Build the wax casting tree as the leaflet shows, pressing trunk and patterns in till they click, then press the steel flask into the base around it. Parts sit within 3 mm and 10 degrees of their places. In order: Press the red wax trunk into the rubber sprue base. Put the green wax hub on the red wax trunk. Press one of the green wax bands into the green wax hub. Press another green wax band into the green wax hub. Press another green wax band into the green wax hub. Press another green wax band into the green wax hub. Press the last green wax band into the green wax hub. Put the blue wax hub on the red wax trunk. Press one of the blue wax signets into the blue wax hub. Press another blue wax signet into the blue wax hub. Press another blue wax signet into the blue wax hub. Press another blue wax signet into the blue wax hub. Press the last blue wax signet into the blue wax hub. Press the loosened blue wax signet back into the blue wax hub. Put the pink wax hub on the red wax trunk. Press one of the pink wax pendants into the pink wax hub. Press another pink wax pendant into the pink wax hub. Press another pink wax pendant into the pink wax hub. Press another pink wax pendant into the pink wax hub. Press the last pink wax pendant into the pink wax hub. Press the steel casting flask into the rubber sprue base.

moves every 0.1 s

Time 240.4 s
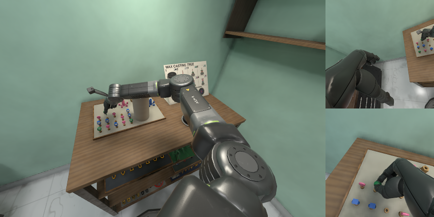C540 R421617371462591482468505595000t515541624i517551625m507544568r490540560l479540554e526557346 L431507269500600499575500434096t515512623i521394624m504394625r487393622l472396602e409501200 E451537

Rm500500497r500501497l500500498
Rm500500497l500501498
R501500498m500500497
Rm500501498r499501499l500501499
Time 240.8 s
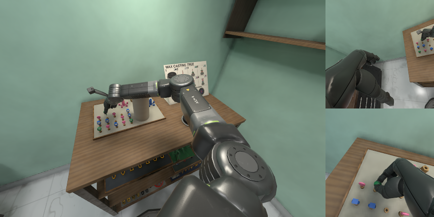C540 R421617371462591482468505595000t515541624i517551625m507544564r490541557l479540552e527557346 L431507269500600499575500434096t515512623i521394624m504394625r487393622l472396602e409501200 E451537

Rl500501499
Rm500501499r500501499
Rr500501499l500501499
hold
R501496499r500501499
R501485500
R502472504
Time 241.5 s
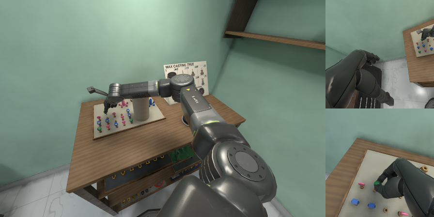C540 R422616371462591482468505595000t515541624i517551625m507545563r490543556l478542550e527556346 L431507269500600499575500434096t515512623i521394624m504394625r487393622l472396602e409501200 E451537

R505460513
R511456523
R519457531
R527464534e513487500
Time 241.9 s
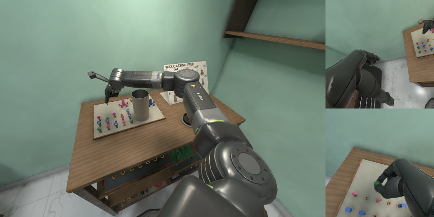C540 R424602378462591482469505595000t515541624i517551625m507545563r490543556l478542550e531551347 L431507269500600499575500434096t515512623i521394624m504394625r487393622l472396602e410501200 E451537

R535470535
R541475534
R546483530500499500500
R549486528
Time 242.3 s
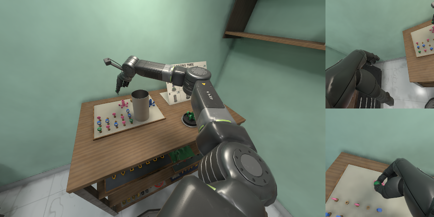C540 R440590393462591482468505595000t515541624i517551625m507545563r490543556l478542550e541549347 L431507269500600499575500434096t515512623i521394624m504394625r487393622l472396602e409501200 E451537

R552489525500498500500
R554492521
R556495517500498500500
R557498514e532504494
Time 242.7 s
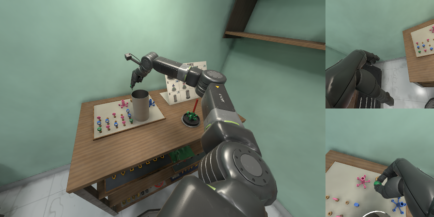C540 R458587402462590481466505594000t515541624i517551625m507545563r490543556l478542550e556551345 L431507269500600499575499434096t515512623i521394624m504394625r487393622l472396602e409501200 E451537

R557499511500499501500e534504491
R558501509500499501500e533505490
R559503506
R559504503499498500500
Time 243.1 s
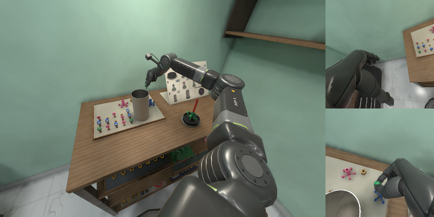C540 R484587407461590481465505594000t515541624i517551625m507545563r490543556l478542550e571553340 L431507269500600499575500434096t515512623i521394624m504394625r487393622l472396602e409501200 E451537

R558506500
R558507498500498500500
R558509495
R559511493500499500500
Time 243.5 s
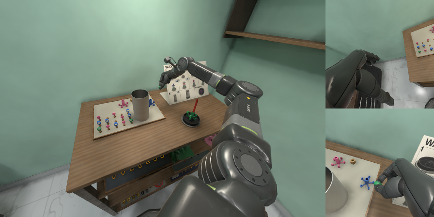C540 R506590407461590480463505593000t515541624i517551625m507545563r490543556l478542550e585556333 L431507269500600499575500434096t515512623i521394624m504394625r487393622l472396602e409501200 E451537

R557511490499499501500
R557512487499498501500
R555514484
R554516481e525508476
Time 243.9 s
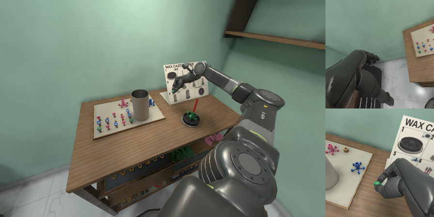C540 R529595403461589478461505592000t515541624i517551625m507545563r490543556l478542550e598558322 L431507269500600499575499434096t515512623i521394624m504394625r487393622l472396602e409501200 E451537

R552517478500499500500
R551518475500498500500
R548520471
R543521470499498500500e518509471
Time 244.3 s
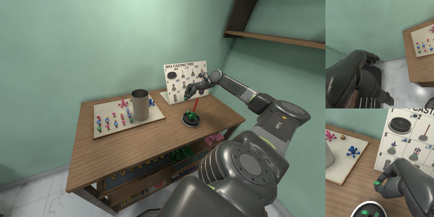C540 R548602394461590478460505591000t515541624i517551625m507545563r490543556l478542550e608561309 L431507269500600499575500434096t515512623i521394624m504394625r487393622l472396602e409501200 E451537

R534521471
R524521476
R513521485
R506518493
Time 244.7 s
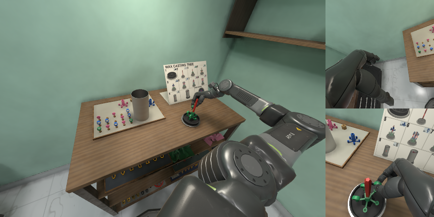C540 R559611385461589477459506591000t515541624i517551625m507545563r490543556l478542550e613564300 L431507269500600499575500434096t515512623i521394624m504394625r487393622l472396602e409501200 E451537

R501510498
hold
hold
hold
hold
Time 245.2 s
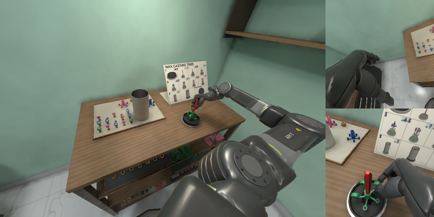C540 R559614385461589477458506591000t515541624i517551625m507545563r490543556l478542550e613565299 L431507269500600499575500434096t515512623i521394624m504394625r487393622l472396602e409501200 E451537

hold
R499499499
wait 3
R499502498500500501500
R498504498
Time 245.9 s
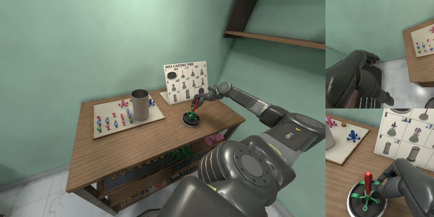C540 R559614385461589477458506591000t515541624i517551625m507545563r490543556l478542550e613565300 L431507269500600499575500434096t515512623i521394624m504394625r487393622l472396602e409501200 E451537

R499507498501500501500
R500508499
R501509499
R502508499
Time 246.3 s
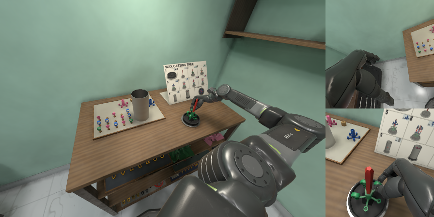C540 R558617385460589477458505591000t515541624i517551625m507545563r490543556l478542550e613566300 L431507269500600499575500434096t515512623i521394624m504394625r487393622l472396602e409501200 E451537

R502505499
hold
R502501498
R501498498
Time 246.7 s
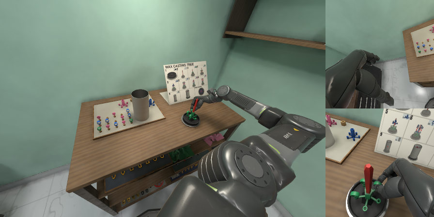C540 R559617385460589477458504591000t515541624i517551625m507545563r490543556l478542550e613566300 L431507269500600499575500434096t515512623i521394624m504394625r487393622l472396602e409501200 E451537

R501498498
hold
hold
Rt501510497i501491497
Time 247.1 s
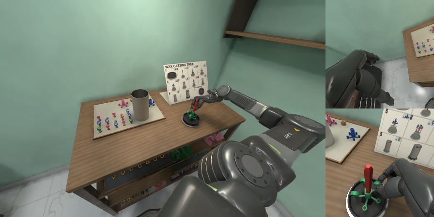C540 R559617385460589477458505591000t515541624i517551625m507545563r490543556l478542550e613566299 L431507269500600499575499434096t515512623i521394624m504394625r487393622l472396602e409501200 E451537

Rt500503499i500497499
Rt500499500i500501500
Rt500499500
Rt500499500i500502500
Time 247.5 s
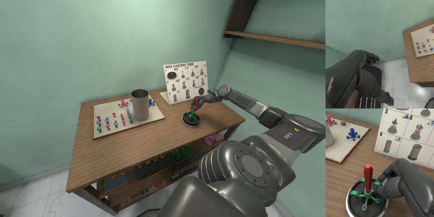C540 R559617385460589477458505591000t514539624i517553625m507545563r490543556l478542550e613566299 L431507269500600499575500434096t515512623i521394624m504394625r487393622l472396602e409501200 E451537

Rt500498500i499502500
Rt500495500i499507500m500500502r500499502l500499501
Ri499508500l501497503
Rt500496500m500499507r500499505l500499504
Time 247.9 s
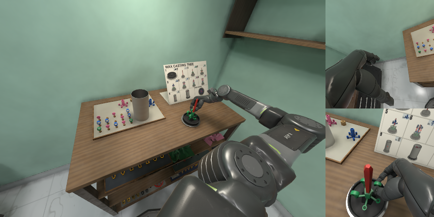C540 R559617385460589477458505591002t514535624i516558625m507545564r490542557l478540552e613566299 L431507269500600499575500434096t515512623i521394624m504394625r487393622l472396602e409501200 E451537

Rt501498500m500497506l500499503
R500498499m500499506r500499507l501500505
R500491499m500500505l501499504
R500484500t500499500r500499503l501500504
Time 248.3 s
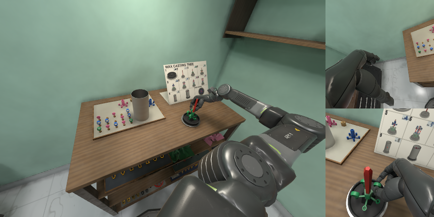C540 R559615385460589477458505591004t515533624i515561625m507543573r490540565l479539558e613565299 L431507269500600499575500434096t515512623i521394624m504394625r487393622l472396602e409501200 E451537

R497480503r500500502l500500502
R492481507t500496500i500503500
R484482514
R475482517
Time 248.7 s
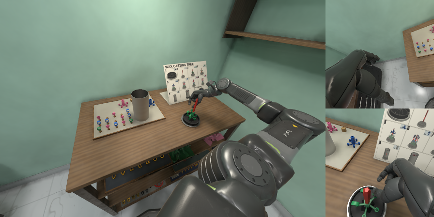C540 R555608389460589477458505591009t515530624i516564625m507544574r490540566l479539559e612563303 L431507269500600499575500434096t515512623i521394624m504394625r487393622l472396602e409501200 E451537

R463483513500500499500
R454485504501501498500
R450490488e493496512
R450492474501502499500e496497506
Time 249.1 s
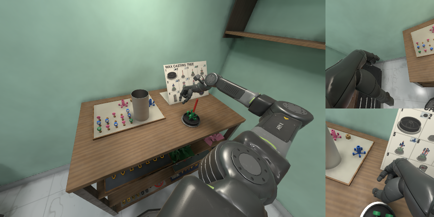C540 R540603390462590478459505591010t515529624i516564625m507544574r490540566l479539559e608561310 L431507269500600499575500434096t515512623i521394624m504394625r487393622l472396602e409501200 E451537

R452496464501502499500e499497502
R454498460501502498500e499495502
R456499458e496496506
R456500458501501499500e495496509
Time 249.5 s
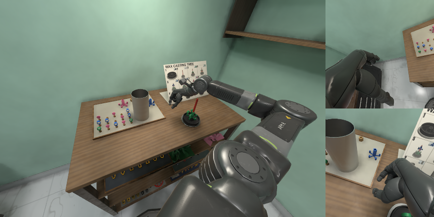C540 R522602376464591480461505592010t515529624i516564625m507544574r490540566l479539559e608559309 L431507269500600499575499434096t515512623i521394624m504394625r487393622l472396602e409501200 E451537

R455500458501501499500e490497515
R454501459501502498500
R454503461500502498500
R453502463501502499500
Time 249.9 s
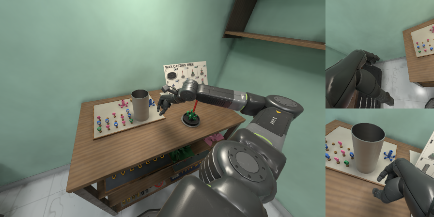C540 R504603361465592482463504593010t515529624i516564625m507544574r490540566l479539559e604558316 L431507269500600499575499434096t515512623i521394624m504394625r487393622l472396602e409501200 E451537

R451503465501501499500
R449503467501501499500
R447504470500502498500
R446505473500502498500
